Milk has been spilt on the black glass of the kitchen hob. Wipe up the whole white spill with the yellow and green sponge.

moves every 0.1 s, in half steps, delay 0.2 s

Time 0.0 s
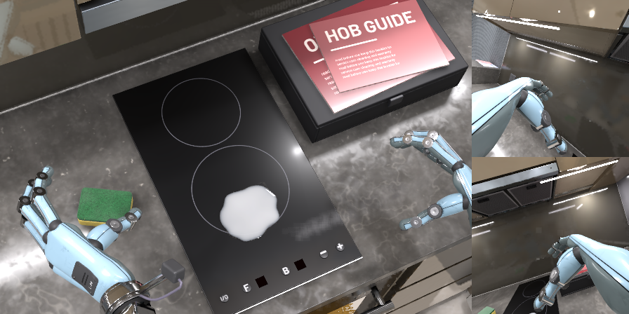C563 R588780385412547505489469595108t516523626i525655627m507655627r489656622l472656603e636842320 L468751360523546586594513468108t516477626i525345627m507345627r489344622l472344603e438775277

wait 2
L501498507502502501500
L501496518503504499500
L499496530505506498500e501504503
L499494539508508497500e500502500
L499492550511510496500e499506502
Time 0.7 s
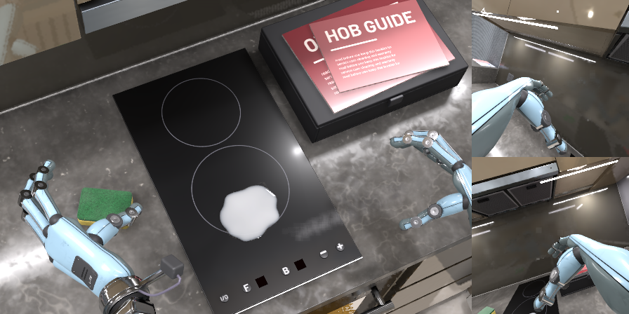C563 R588780385412547505489469595108t516523626i525655627m507655627r489656622l472656603e636842320 L468750364525544586593513466108t516477626i525345627m507345627r489344622l472344603e439776278

L497494558512512497500e499508502
L495494568516514499500e499512502
L493494572518516499500e499514502
L490498575517518501500e499516502
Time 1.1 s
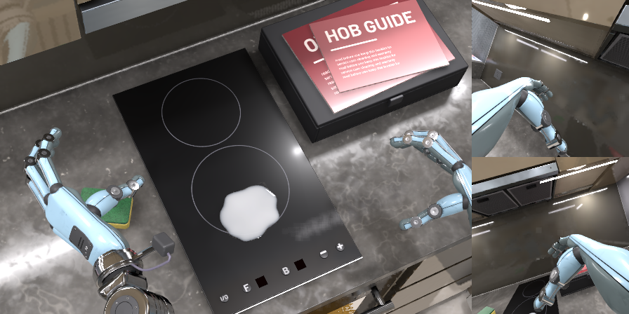C563 R588780385412547505489469595108t516523626i525655627m507655627r489656622l472656603e636842320 L468748377534536587590515458108t516477626i525345627m506345627r489344622l472344603e439777279

L489502576518520504500e502514505
L489508576520522505500e502514505
L487516571517524506500e502514505
L487526567516524509500e502518505
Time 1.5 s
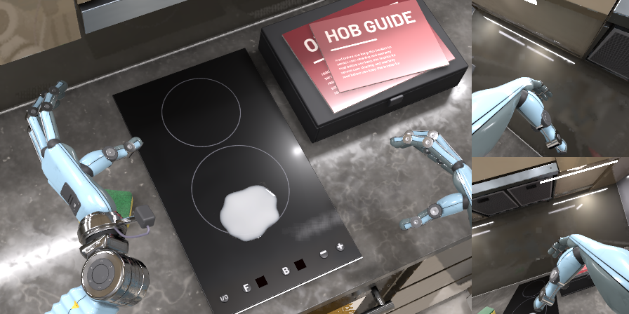C563 R588780385412547505489469595108t516523626i525655627m507655627r489656622l472656603e636842320 L467748394547526584582523448108t516477626i525345627m506345627r489344622l472344603e439780280

L488536560514526513500e502520505
L489548552511528514500e502520505
L490558542509528515500e502520505
L492570532505530518500e502520505
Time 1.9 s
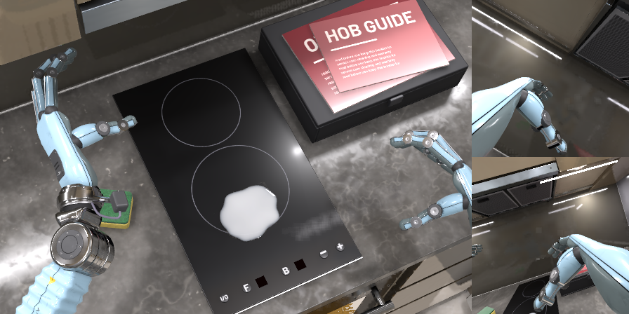C563 R588780385412547505489469595108t516523626i525655627m507655627r489656622l472656603e636842320 L465756407561524576567535435108t516477626i525345627m506345627r489344622l472344603e440783281

L496582522501532518500e503522503
L498590510496532518500
L496596498492532518500
L495600487490532517500e502514501
